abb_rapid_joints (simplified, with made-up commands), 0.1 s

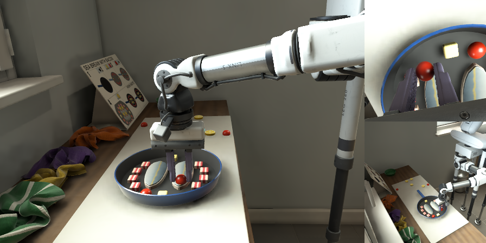R joints -87 103 97 115 81 79 -117, 625 223 70, 0 0 -100, 100 2 0, 25. Torso joints 580. Base. Camera 538 806 391, 12 -94 -31, -99 -11 -6
MoveAbsJ [-87.1,103.1,96.5,115.2,80.8,78.7,-117.4], v10, fine, tool0;
g_MoveTo 24.9;
Set_torso [579.8];
Set_base [0.0,0.0,0.0];

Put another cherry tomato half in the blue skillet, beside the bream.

MoveAbsJ [-86.3,101.5,99.3,115.2,83.4,76.9,-118.2], v150, fine, tool0;
g_MoveTo 22.7;
Set_base [-0.1,-0.1,0.0];
